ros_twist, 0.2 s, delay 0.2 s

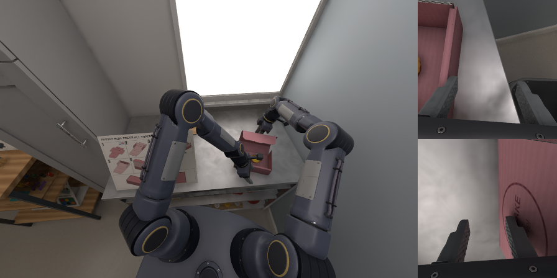R 637 -152 98, -8 22 -97, -100 2 9, 44. L 389 -133 57, -2 -53 -85, -100 4 0, 72. Base. Head 12 52. Camera 48 15 739, 60 13 -79, 21 -98 0

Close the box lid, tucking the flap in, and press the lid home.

right_twist: {linear: {x: -0.060, y: 0.003, z: -0.041}, angular: {x: 0.03, y: 0.48, z: 0.10}}
right_gripper: {position: 0.044}
left_twist: {linear: {x: 0.000, y: 0.000, z: 0.000}, angular: {x: 0.00, y: 0.00, z: 0.00}}
left_gripper: {position: 0.072}
cmd_vel: {linear: {x: 0.000, y: 0.000}, angular: {z: 0.00}}
head: {pan: 0.00, tilt: 0.00}
